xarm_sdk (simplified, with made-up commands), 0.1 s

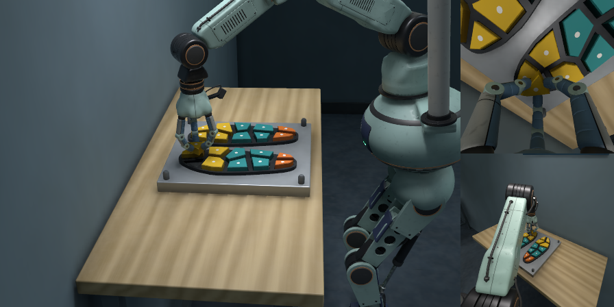R 529 329 83, -1 -1 -100, -28 96 -1, 23, tips 0 -19 145, 17 10 145, -16 10 145. Base. Camera 240 1673 784, 13 -87 -47, -99 -13 -4
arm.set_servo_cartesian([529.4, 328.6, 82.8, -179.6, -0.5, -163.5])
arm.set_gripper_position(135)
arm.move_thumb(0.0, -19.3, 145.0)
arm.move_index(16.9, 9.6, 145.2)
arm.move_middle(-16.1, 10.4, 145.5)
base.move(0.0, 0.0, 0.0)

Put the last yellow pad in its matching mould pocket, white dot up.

arm.set_servo_cartesian([532.6, 348.5, 74.8, -180.1, -0.3, -159.5])
arm.set_gripper_position(47)
arm.move_thumb(0.0, 7.7, 128.8)
arm.move_index(-16.8, -9.6, 119.3)
arm.move_middle(16.9, -11.6, 118.5)
base.move(0.0, 0.1, 0.0)
